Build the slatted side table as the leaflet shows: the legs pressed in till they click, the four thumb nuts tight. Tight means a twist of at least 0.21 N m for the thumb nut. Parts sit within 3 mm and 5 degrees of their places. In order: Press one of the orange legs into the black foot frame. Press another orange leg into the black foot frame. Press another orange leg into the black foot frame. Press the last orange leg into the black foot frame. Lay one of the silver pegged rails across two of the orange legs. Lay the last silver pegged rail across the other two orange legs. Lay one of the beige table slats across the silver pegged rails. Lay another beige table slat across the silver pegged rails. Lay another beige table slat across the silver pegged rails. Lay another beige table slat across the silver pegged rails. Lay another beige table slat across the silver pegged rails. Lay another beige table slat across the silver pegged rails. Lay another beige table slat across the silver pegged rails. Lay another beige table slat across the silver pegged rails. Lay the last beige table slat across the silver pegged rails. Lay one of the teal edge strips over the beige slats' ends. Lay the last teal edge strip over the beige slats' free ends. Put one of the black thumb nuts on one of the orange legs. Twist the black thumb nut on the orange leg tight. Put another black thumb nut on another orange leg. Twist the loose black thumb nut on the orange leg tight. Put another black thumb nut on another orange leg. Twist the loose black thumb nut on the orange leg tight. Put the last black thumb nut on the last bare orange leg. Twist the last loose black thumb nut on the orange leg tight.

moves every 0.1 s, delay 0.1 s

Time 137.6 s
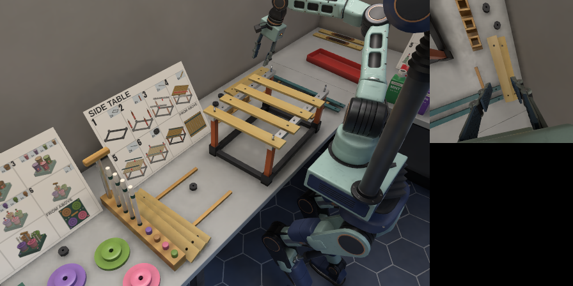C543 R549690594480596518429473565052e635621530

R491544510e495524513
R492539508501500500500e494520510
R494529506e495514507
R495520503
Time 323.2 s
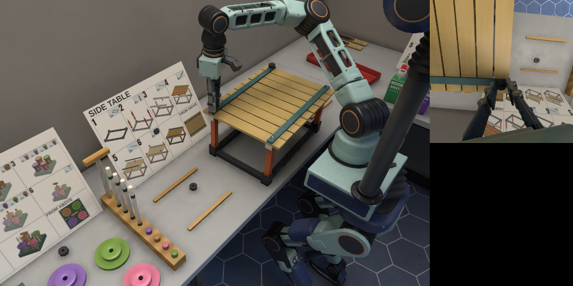C543 R498666478501600501463501407025e576610517

R500500500500536500500
R500500500500547500500
R500500499501552501500e507481487
R500500499501553501500
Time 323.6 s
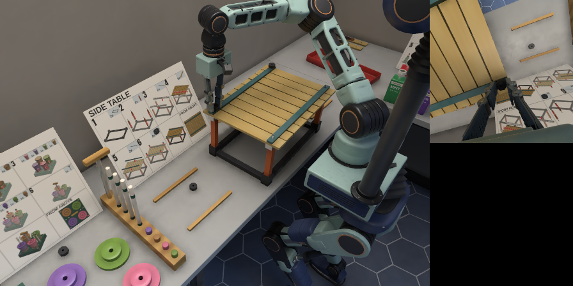C543 R498666478501600500422501437025e578604513

R500501499500552500500
R500501499500552500500
R499501499501552500500e505483482
R499501499501553500500
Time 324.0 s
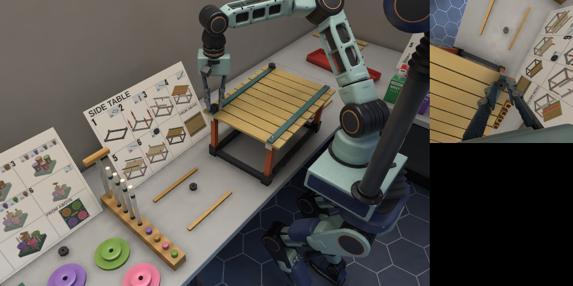C543 R498666478501600500401501511025e581596506

R499501499500552500500
R499501499501552501500e504485480
R499502499501551501500
R499502500501553501500
